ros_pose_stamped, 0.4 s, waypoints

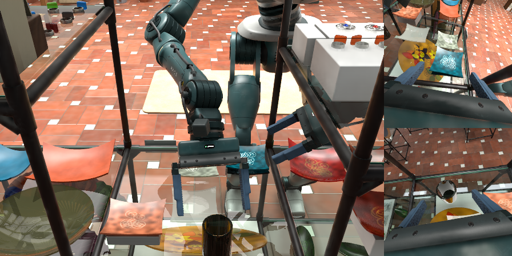R 658 -264 83, 67 9 -73, 13 -99 0, 110. L 438 -110 71, -6 -82 -58, -100 7 0, 110. Camera 1114 -290 538, -85 -2 -53, -2 100 -1
right_pose: {position: {x: 0.6579, y: -0.2644, z: 0.0827}, orientation: {x: -0.929, y: -0.062, z: -0.364, w: 0.025}}
right_gripper: {position: 0.1100}
left_pose: {position: {x: 0.4380, y: -0.1098, z: 0.0706}, orientation: {x: 0.606, y: -0.648, z: 0.315, w: 0.337}}
left_gripper: {position: 0.1100}

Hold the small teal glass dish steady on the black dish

right_pose: {position: {x: 0.6621, y: -0.2632, z: 0.0778}, orientation: {x: -0.929, y: -0.060, z: -0.364, w: 0.025}}
right_gripper: {position: 0.1030}
left_pose: {position: {x: 0.4374, y: -0.1139, z: 0.0655}, orientation: {x: 0.606, y: -0.648, z: 0.315, w: 0.336}}
